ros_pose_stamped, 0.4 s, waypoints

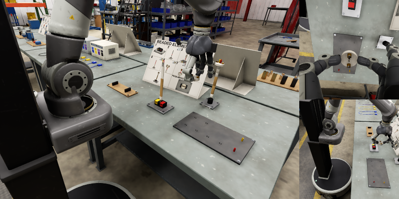R 534 -130 220, 0 0 -100, 99 17 0, 37, tips 0 -31 158, 30 101 174, 0 29 160, -30 96 176. Camera -52 -535 504, 56 66 -50, 77 -64 2
pose: {position: {x: 0.5336, y: -0.1300, z: 0.2197}, orientation: {x: 0.643, y: 0.766, z: 0.000, w: 0.001}}
gripper: {position: 0.0369}
thumb: {thumb_x: 0.0000, thumb_y: -0.0310, thumb_z: 0.1579}
index: {index_x: 0.0303, index_y: 0.1010, index_z: 0.1741}
middle: {middle_x: 0.0000, middle_y: 0.0292, middle_z: 0.1597}
ring: {ring_x: -0.0303, ring_y: 0.0955, ring_z: 0.1763}

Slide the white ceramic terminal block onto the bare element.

pose: {position: {x: 0.5166, y: -0.0450, z: 0.2714}, orientation: {x: 0.670, y: 0.742, z: 0.000, w: 0.000}}
gripper: {position: 0.0219}
thumb: {thumb_x: 0.0000, thumb_y: -0.0276, thumb_z: 0.1563}
index: {index_x: 0.0303, index_y: 0.1006, index_z: 0.1743}
middle: {middle_x: 0.0000, middle_y: 0.0232, middle_z: 0.1575}
ring: {ring_x: -0.0303, ring_y: 0.0954, ring_z: 0.1764}
